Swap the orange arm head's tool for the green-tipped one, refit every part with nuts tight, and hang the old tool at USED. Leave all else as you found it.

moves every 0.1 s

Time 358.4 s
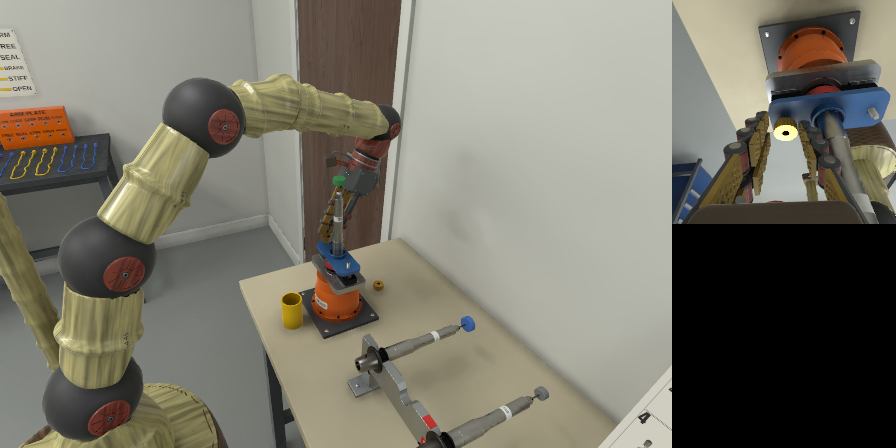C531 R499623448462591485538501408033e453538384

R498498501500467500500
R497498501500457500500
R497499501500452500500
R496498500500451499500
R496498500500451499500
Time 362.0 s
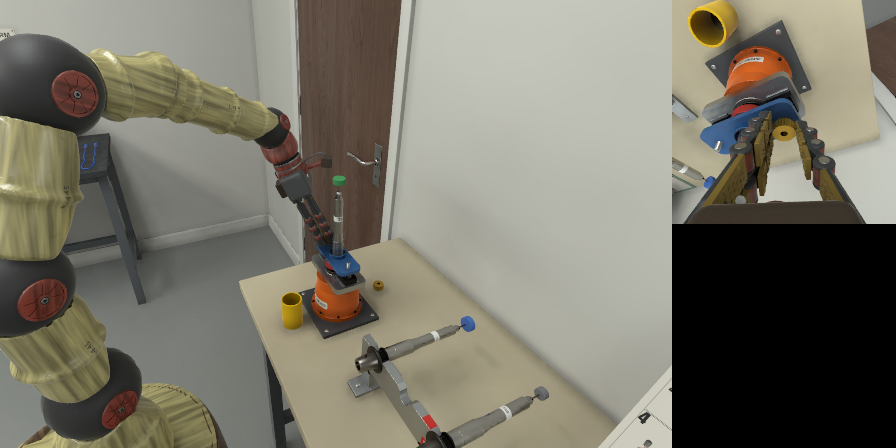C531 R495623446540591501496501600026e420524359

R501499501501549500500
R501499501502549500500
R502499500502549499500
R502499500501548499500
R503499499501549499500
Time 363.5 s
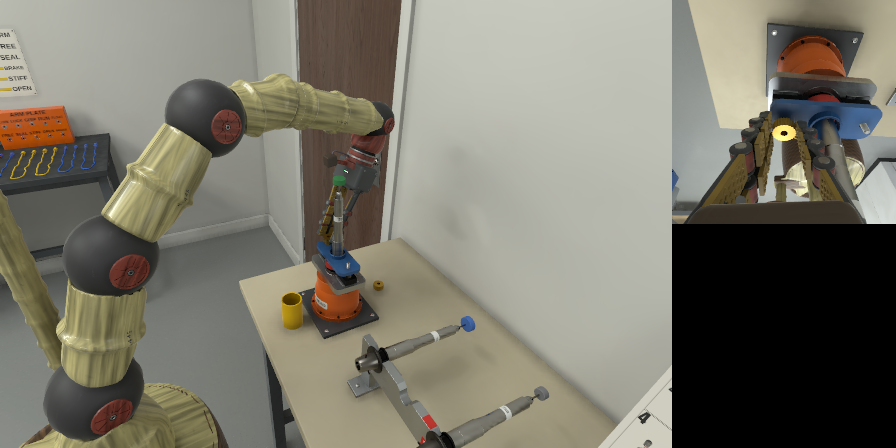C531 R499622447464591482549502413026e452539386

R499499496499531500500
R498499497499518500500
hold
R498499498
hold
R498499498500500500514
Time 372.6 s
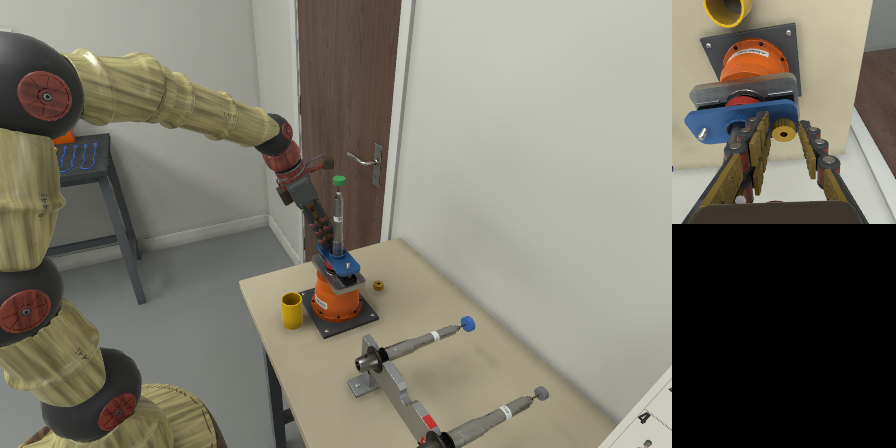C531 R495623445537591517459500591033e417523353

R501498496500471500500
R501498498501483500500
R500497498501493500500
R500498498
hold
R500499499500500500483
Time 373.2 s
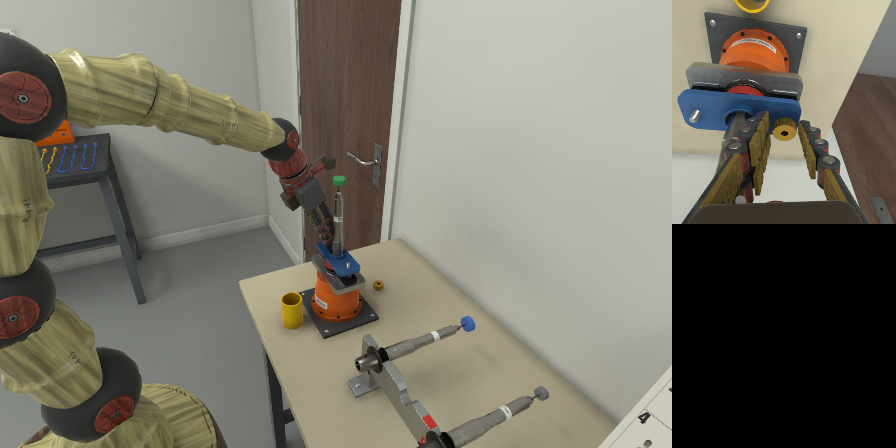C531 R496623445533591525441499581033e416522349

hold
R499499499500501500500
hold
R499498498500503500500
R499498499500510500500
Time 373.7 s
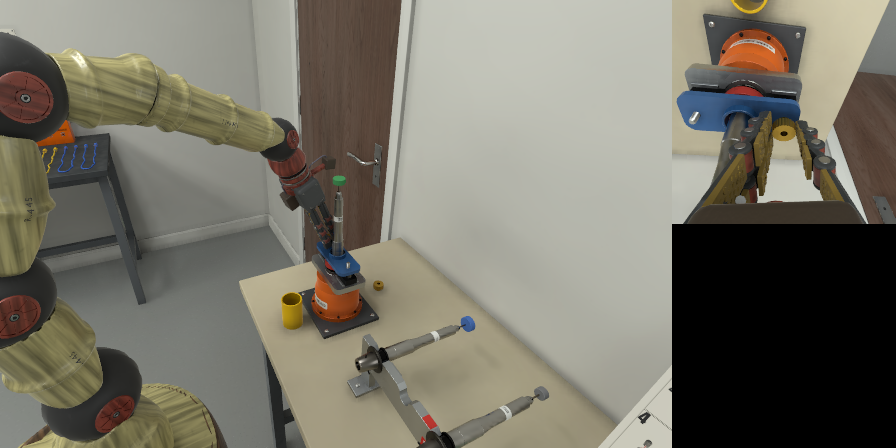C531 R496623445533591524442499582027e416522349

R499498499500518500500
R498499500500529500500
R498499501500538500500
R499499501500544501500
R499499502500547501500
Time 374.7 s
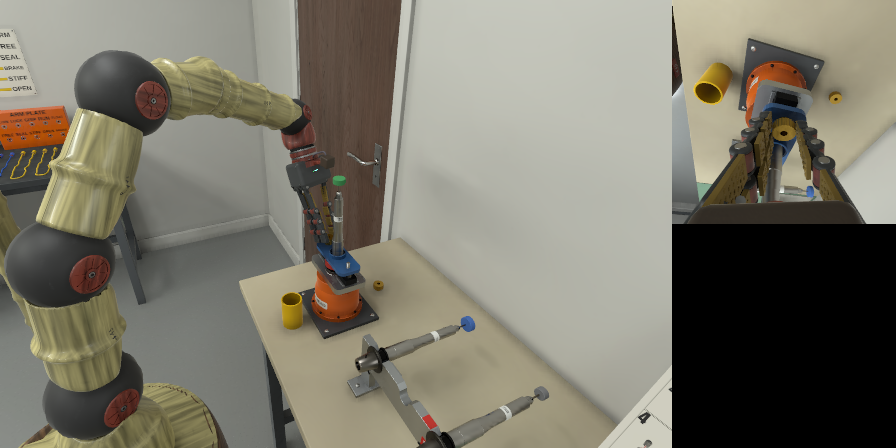C531 R496623448525592469577501564026e429529378

R502499500500549499500
R502499499500549499500
R502499498501549499500
R502499498501548499500
R502499497501548499500
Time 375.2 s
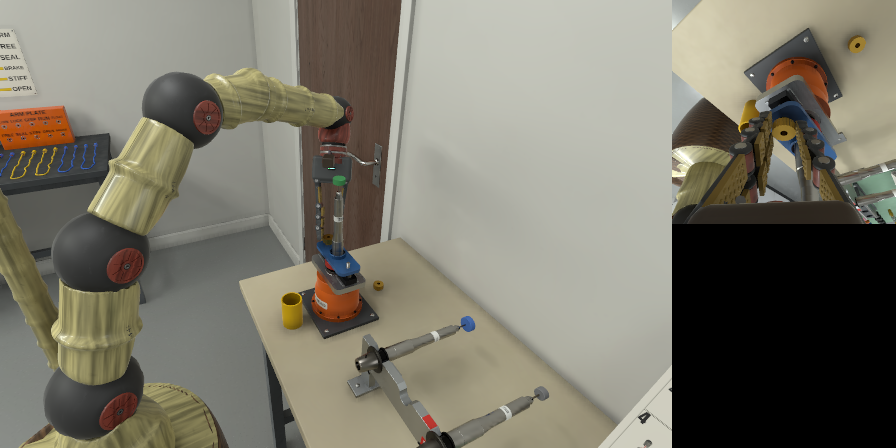C531 R498623448492591460599501483026e443537390

R502499497500549499500
R502499496500549499500
R501499496500549499500
R501499496500549499500
R500499496499543500500
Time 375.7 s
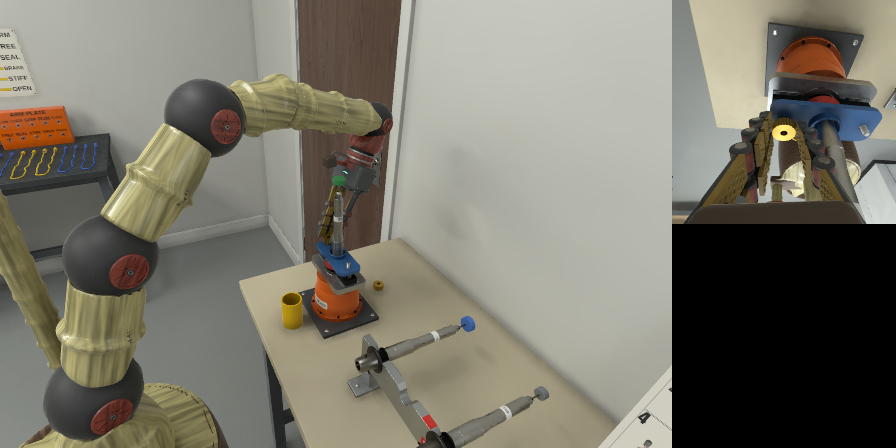C531 R499623448466592478558501418026e452539387

R500499496499533500500
R499499497499520500500
R499499498500509500500
hold
hold
R499499498500499500514
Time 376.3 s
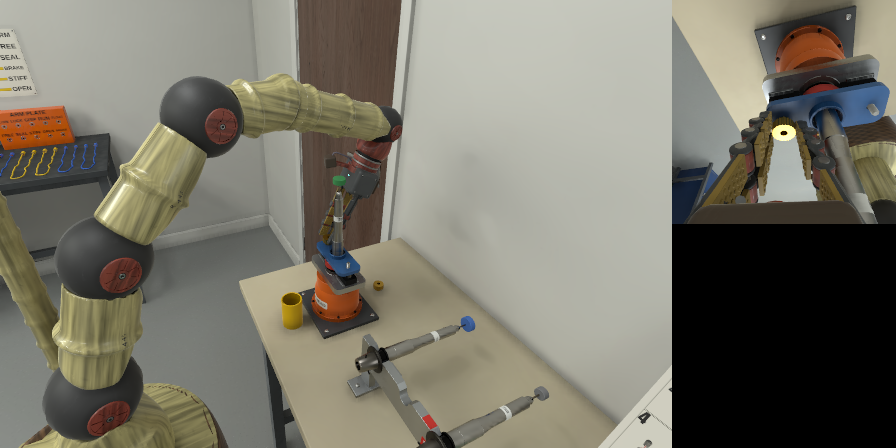C531 R499623447461591489528501404026e452537383

R499499498500499500507
R499499498500499501500
R499499499500497501500
R499499500500489500500
R499498501500479500500
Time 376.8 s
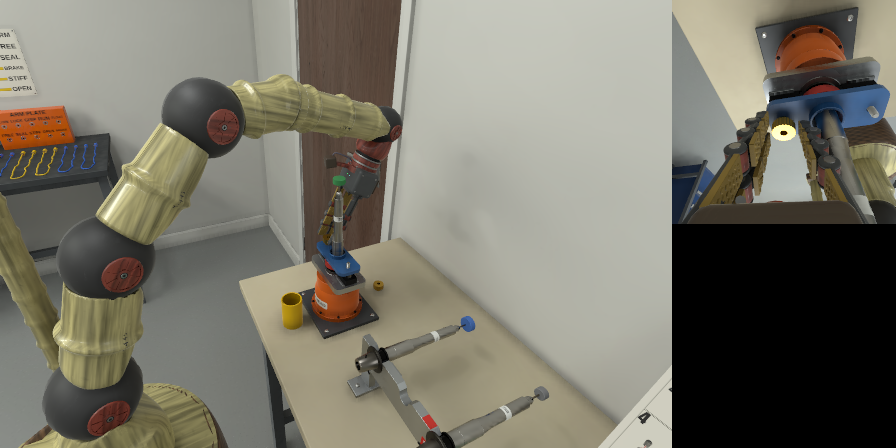C531 R499623447461591487535501406033e453538384

R498498502500466500500
R497499502500457500500
R496499502500452500500
R496498500500451500500
R496497499501451500500
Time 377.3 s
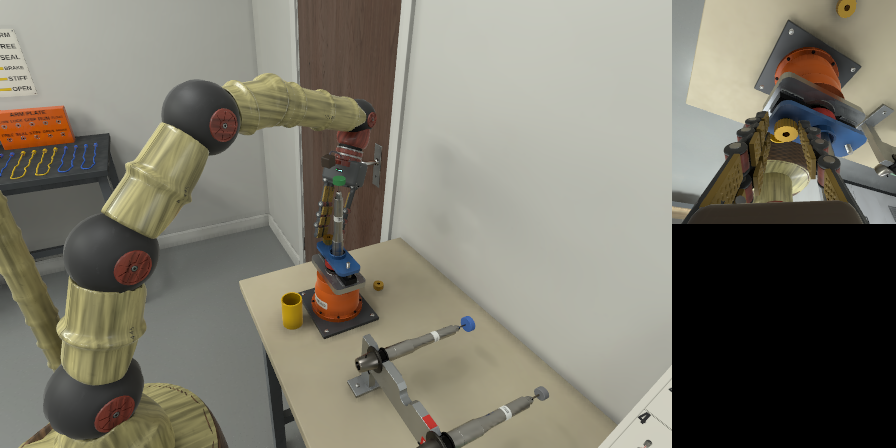C531 R498623449480591464589501454033e448540391

R496497498501452500500
R497498499500452500500
R497499499500451500500
R497498498500451500500
R496497496501452500500
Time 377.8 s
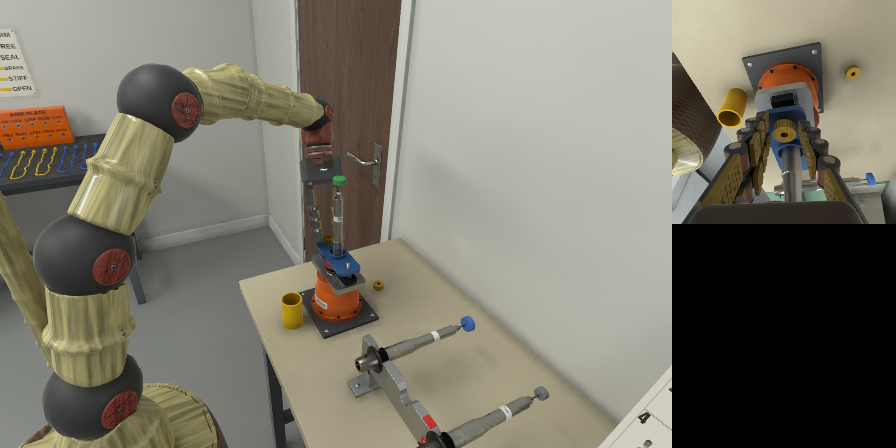C531 R496624448514591462593501538033e436534386

R496497496501452500500
R497498496501451500500
R498499496500451500500
R498498496501452500500
R498498496501452500500
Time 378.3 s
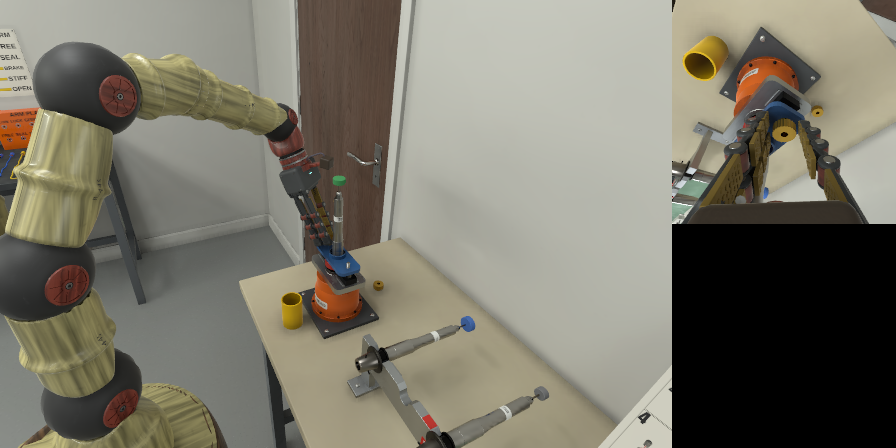C531 R495624447538592487531501595033e423526367

R499497495501452500500
R500498495500453500500
R501498495500455500500
R502498496500462501500
R502497496501471501500
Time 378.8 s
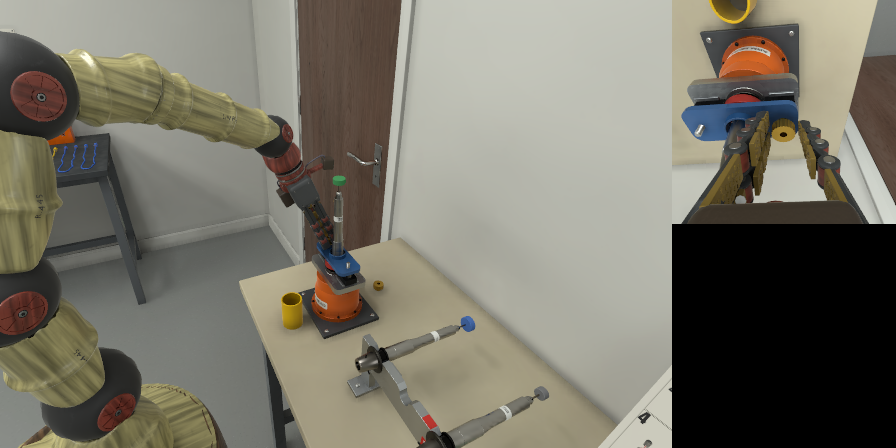C531 R495623445536591518454500589033e417522351

R501498497501483500500
R500498498500493500500
hold
R499498499500500500500
R499499498500500500483
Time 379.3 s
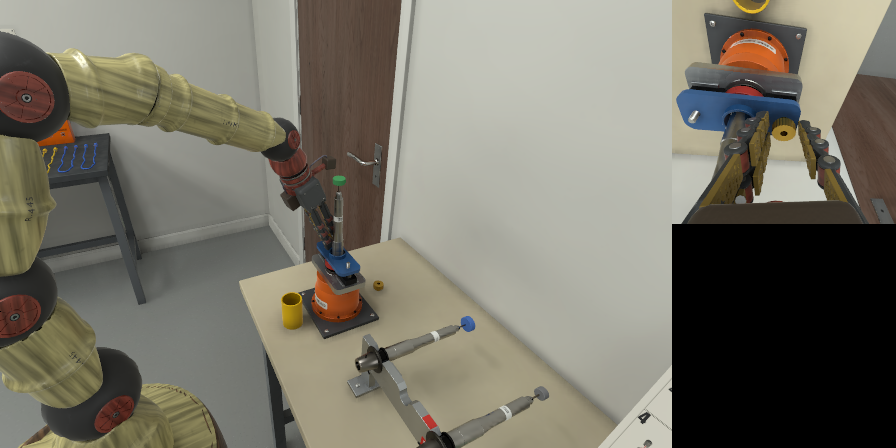C531 R496623445532591524441500581033e416522349

hold
hold
R500498499500501500500
R500498499500503500500
R500498499501510499500
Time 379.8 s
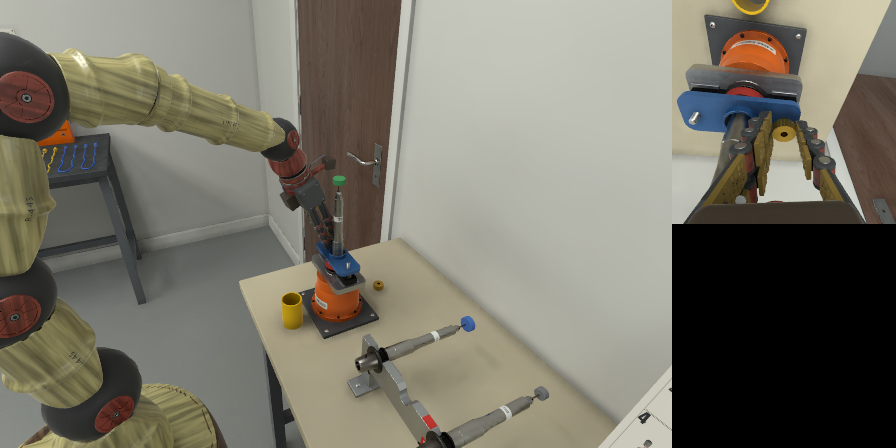C531 R495623445533592523442500582026e416522349

R499498500501518499500
R499498501500529500500
R499498501500538501500
R500498502500544500500
R500498502501547500500
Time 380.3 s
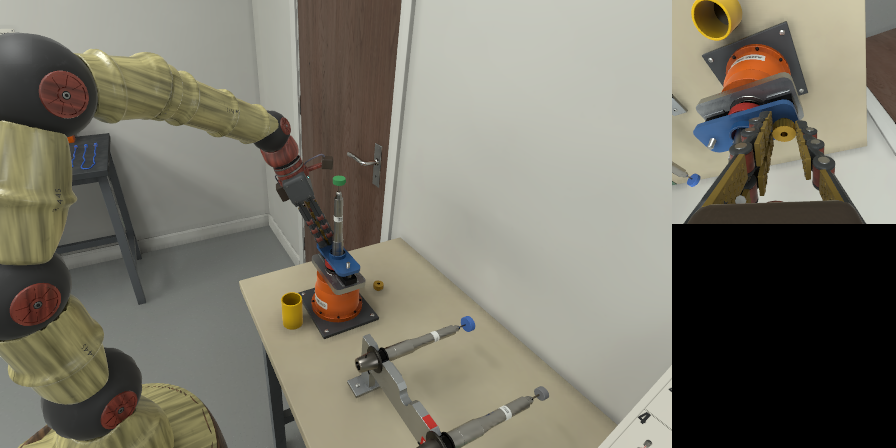C531 R495623446540592502493501600026e419524358

R501498501501548500500
R501498501501548500500
R502498501501548499500
R502498500501549499500
R503498499501549499500
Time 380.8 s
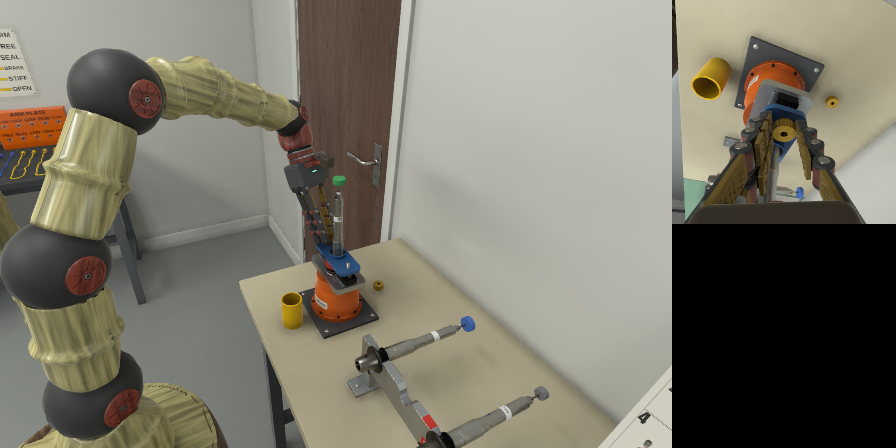C531 R495623448527592471571502570026e430530379

R503498499501549499500
R503498498501548498500
R503498497500548498500
R503498497500549499500
R502498496500549499500
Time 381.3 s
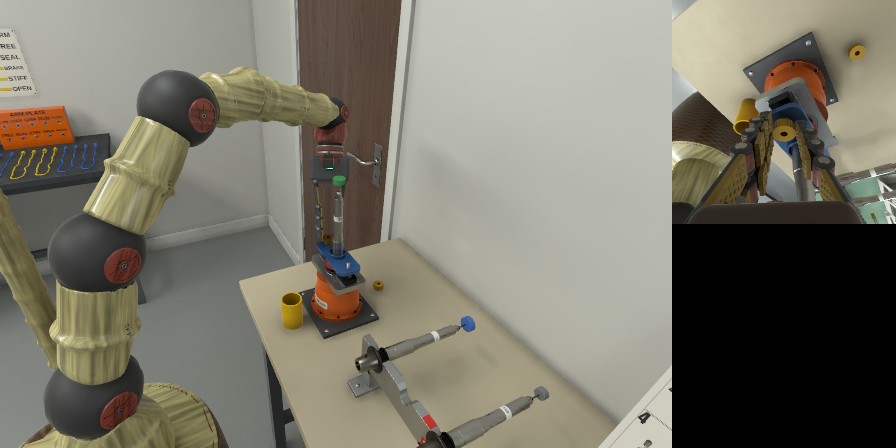C531 R497623449499592460600501500026e443537390

R502498496500548499500
R502498495500548499500
R501498495500549500500
R501498495500549500500
R500498495499543500500
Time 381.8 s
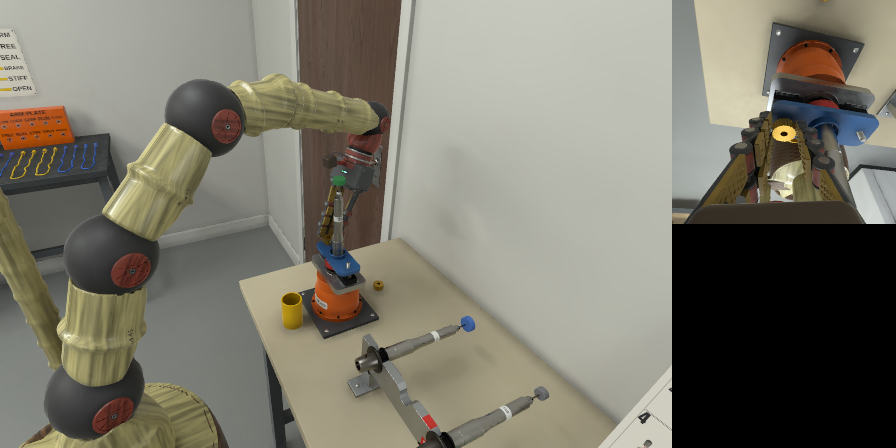C531 R499623448467592478558502418026e452539387

R499498495499533500500
R499498496499520500500
R498498497499509501500
R498498498
hold
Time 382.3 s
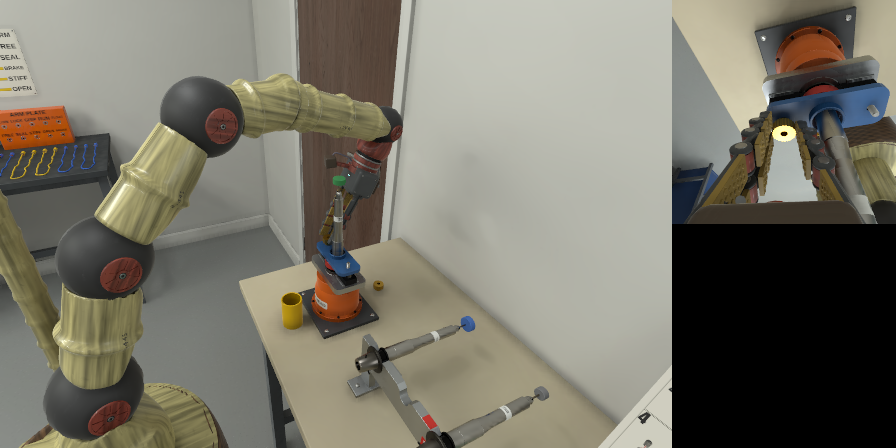C531 R500623447461591489528501404026e452537382

R498498498500500500514
R498498498500499500507
hold
R498498498500498501500
R498498498500498501500
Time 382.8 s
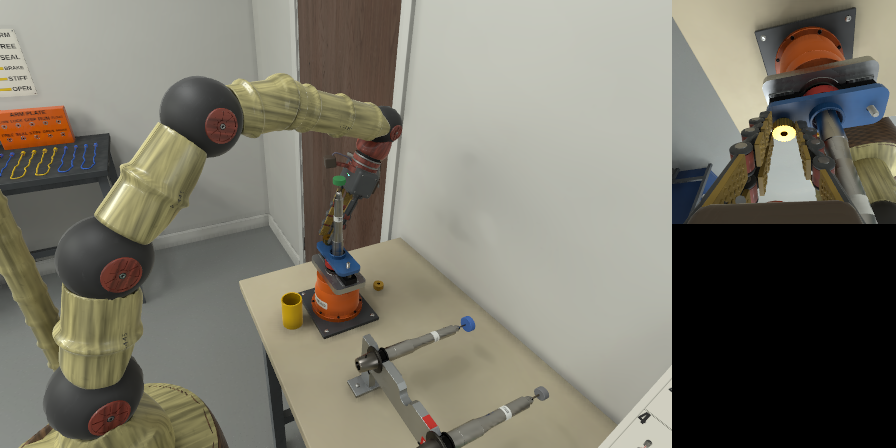C531 R500623447461592489529501404026e452537382

R498498499500492501500
R498498500500483501500
R498499502500471500500
R498500503500460500500
R497499502500454500500
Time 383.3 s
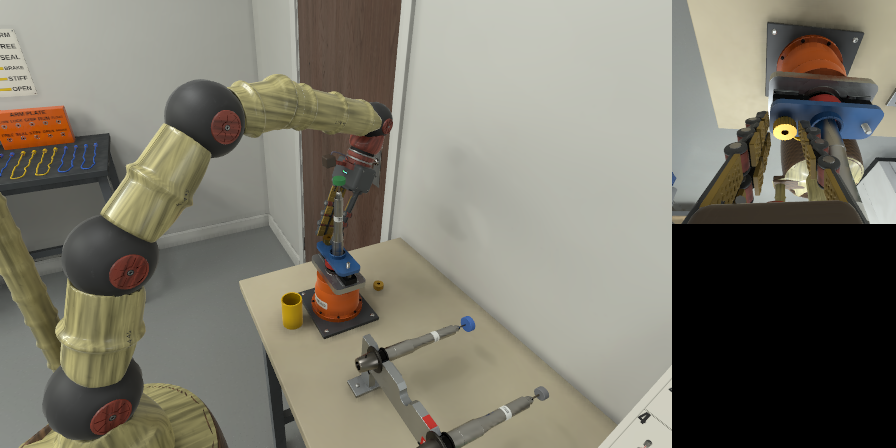C531 R499623448468591475563501422033e452540388

R497498500500452500500
R496497499500451500500
R496498499500451500500
R496499499500452500500
R496498498500452500500
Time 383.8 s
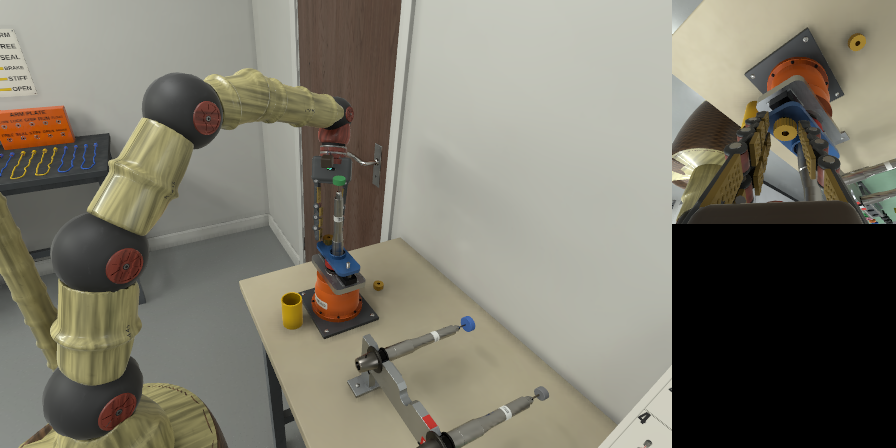C531 R497624449498591460600501497033e442537390

R496497498501451500500
R496498498501451500500
R497498497500452500500
R497498496500452500500
R498498496501452500500
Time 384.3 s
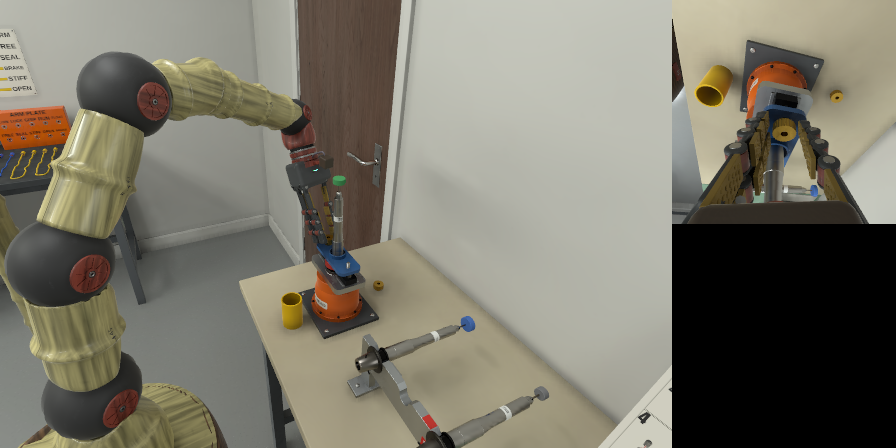C531 R495623448529591472567501574033e429529377

R498498495501451500500
R498498495500451500500
R499498495500452500500
R500498496501453501500
R500498495501454501500
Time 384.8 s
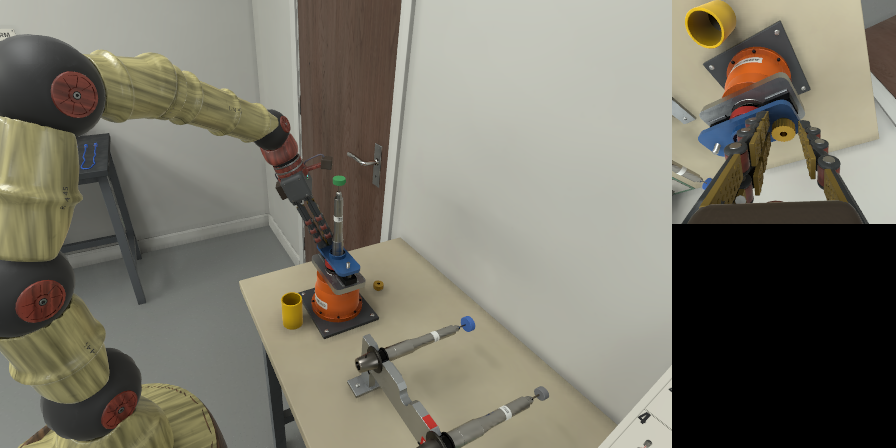C531 R495623446541591502496500600033e419523357

R501498495500459500500
R501497496500467500500
R501498497500478500500
R501498498501489500500
R500498498
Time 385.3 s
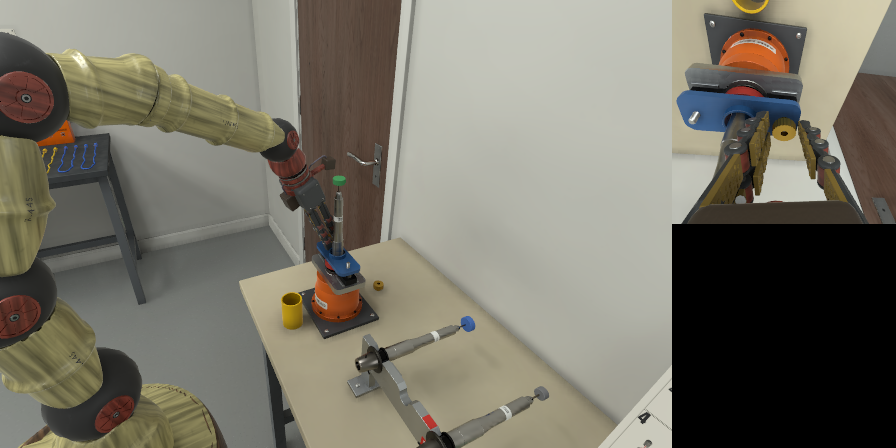C531 R496623445533591524442500581033e416522349

hold
hold
R499499498500501500467
hold
R499498499499501500500
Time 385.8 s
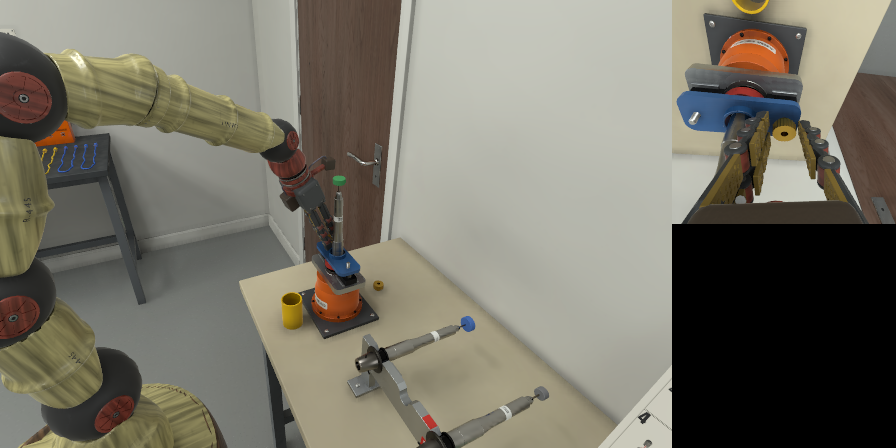C531 R495623445533591524442499581033e416522349

R499498499499503500500
R499498500500511500500
R499499500501521500500
R499499501500531500500
R499499501500539500500
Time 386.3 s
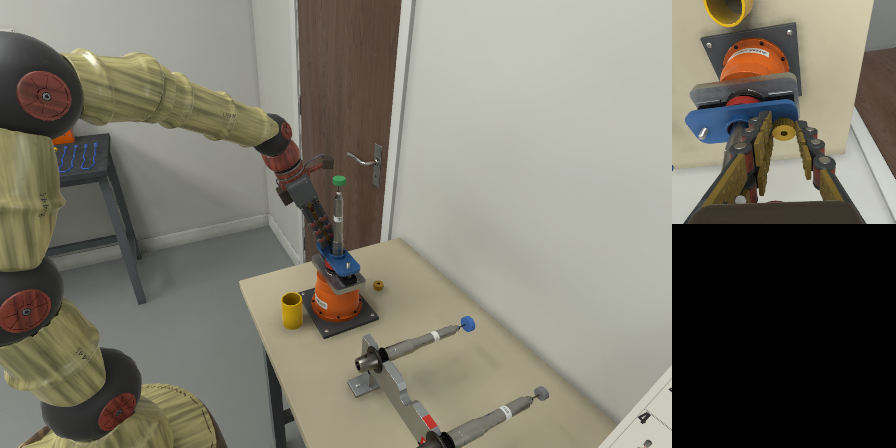C531 R495623445538591514466500594026e417523352

R500499502501545500500
R500499502501547500500
R501499501501548500500
R501499501501549500500
R502499500501549500500
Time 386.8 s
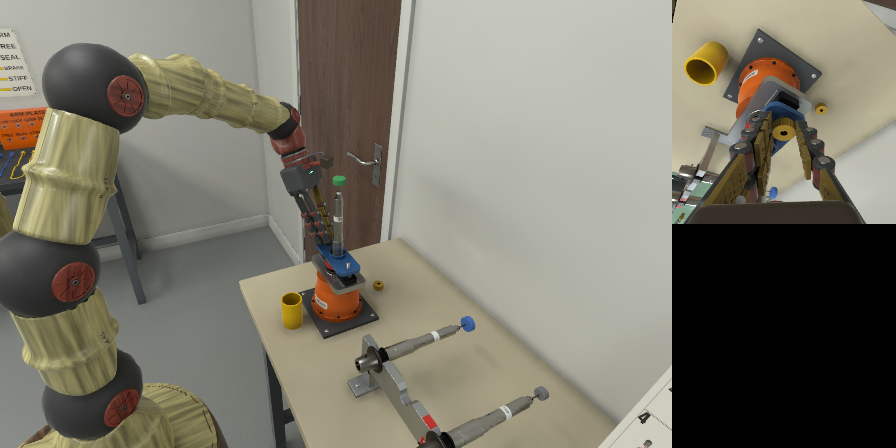C531 R495623448533592477554501584026e425527371

R502499500501549500500
R502499499501548499500
R502499499501548499500
R502499498500549499500
R502499498500550499500
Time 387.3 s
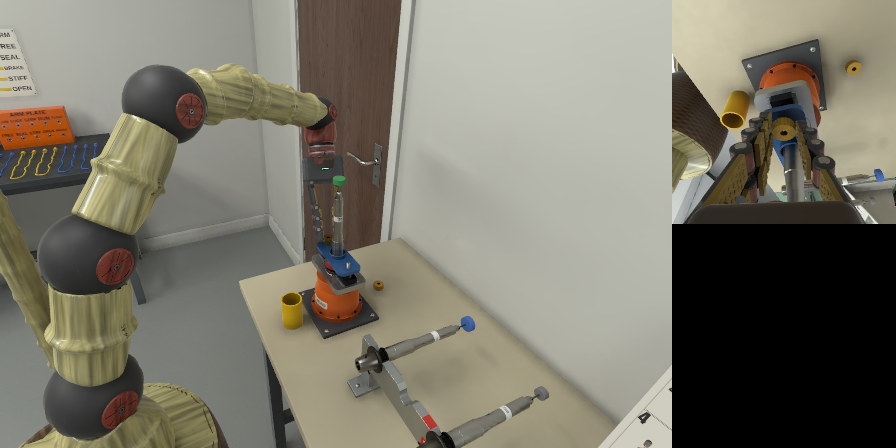C531 R497623448505591460599501514026e438535388

R502499497500549499500
R502499498501549500500
R502499498501550500500
R502499498500550499500
R502499497500550499500
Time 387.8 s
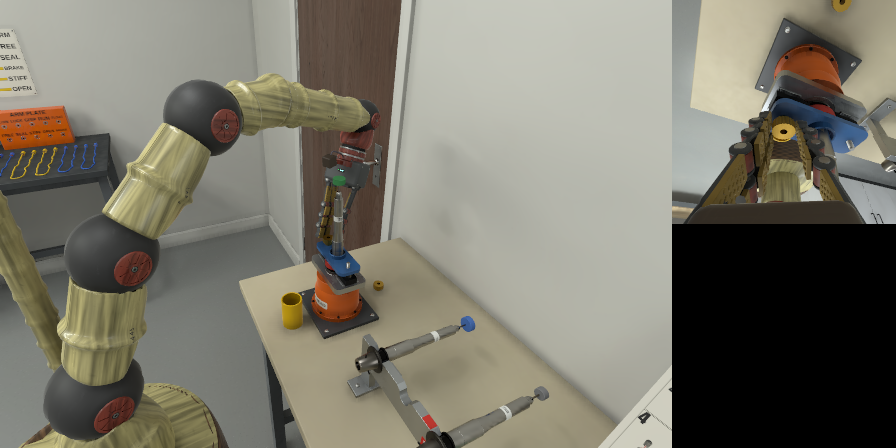C531 R498623448472591469575501434026e450540390

R501499496500549499500
R501499497500542499500
R502499498500533499500
R500499498500519500500
hold
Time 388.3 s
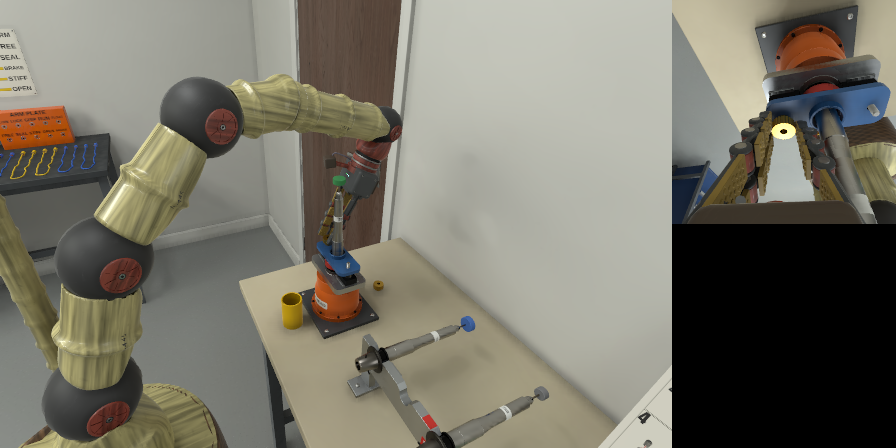C531 R499623447461591489530501405026e452538383

R500498499500502500500
hold
R500498499500501500514
R501498499500501500508
hold
hold
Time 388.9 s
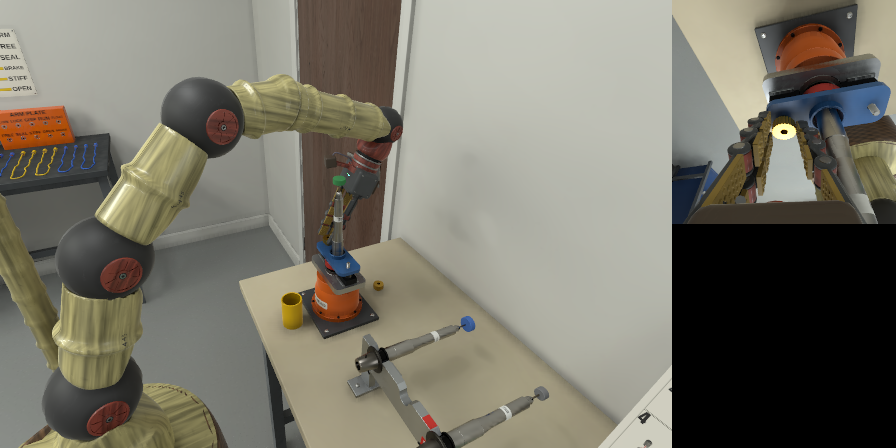C531 R499623447460591489528501404031e453538383

hold
hold
R499498498
R499495499
R499491500
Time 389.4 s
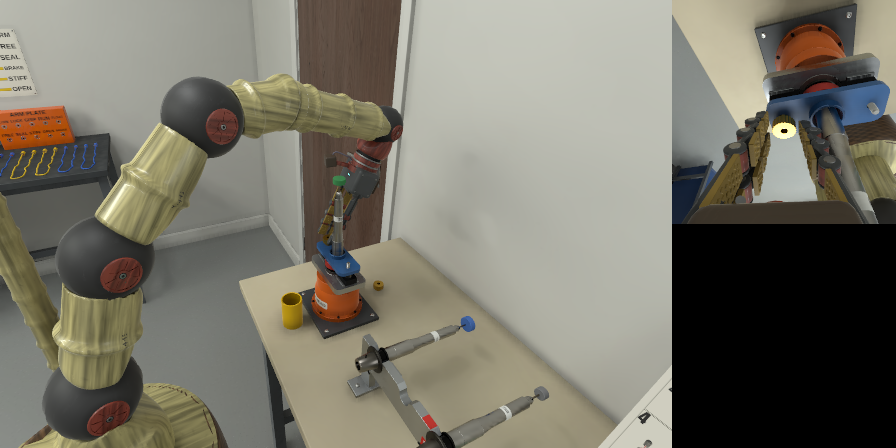C531 R499623447460591489528501404034e453538383

R497481503
R495472507
R494470508
R495476508
R497486504500500500500
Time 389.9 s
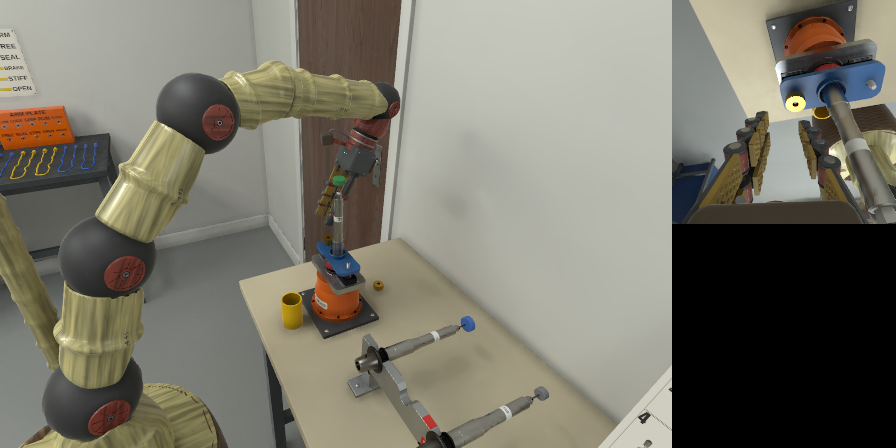C531 R497611451460591489528501404034e451537383

R499494501
hold
hold
R505498501501497498500
R511498505502492496500
R522499511503486493500
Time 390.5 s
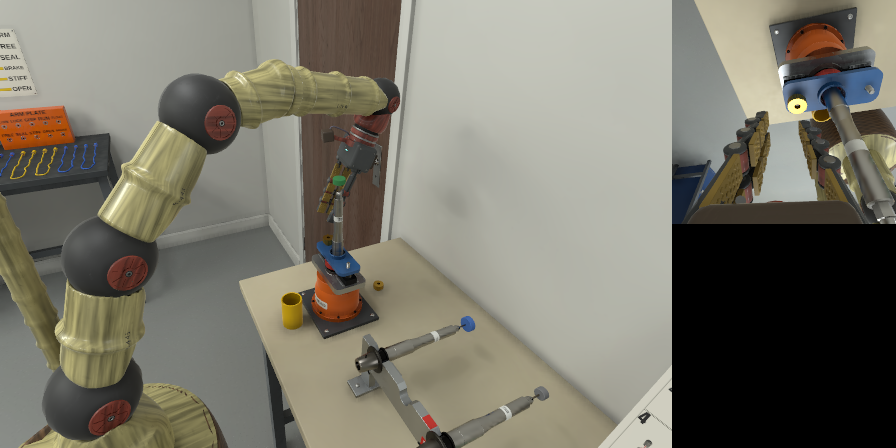C531 R498610452462592489531501405034e452537385

R531500517505480490500
R540502521508474487500
R542504520510469486500
R539512513512468486500
R533522504514468487500
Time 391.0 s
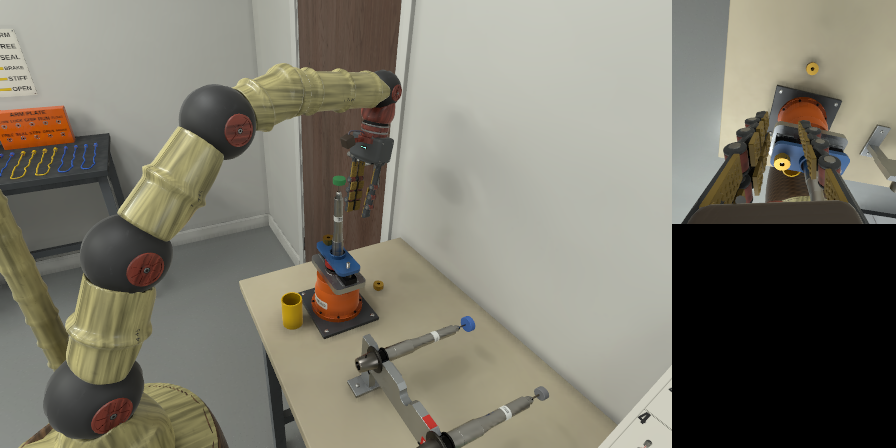C531 R518613462489599491572502430034e455541390

R525534493516468488500
R518542485517467490500
R514547481518467492500
R513549480518468494500
R512550481517471496500
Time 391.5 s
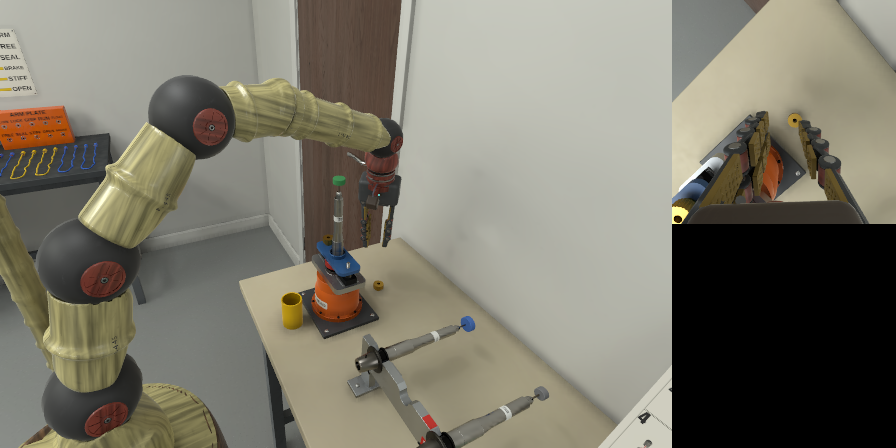C531 R528635456502598518598501480034e451537377

R510549483515475498500
R506543486511481499500
R503536490507487500500
R501523494504493500500
R500513497
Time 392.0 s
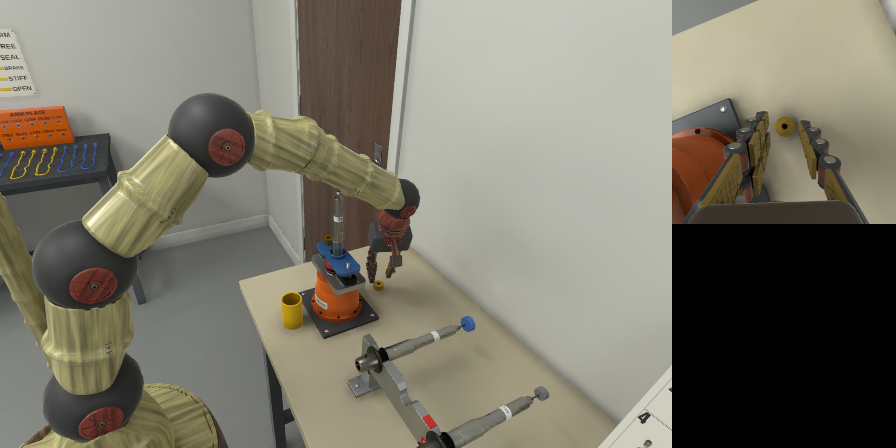C531 R532656451496594534599500511034e458541374

R500504498
hold
hold
hold
R499502500
R499506500
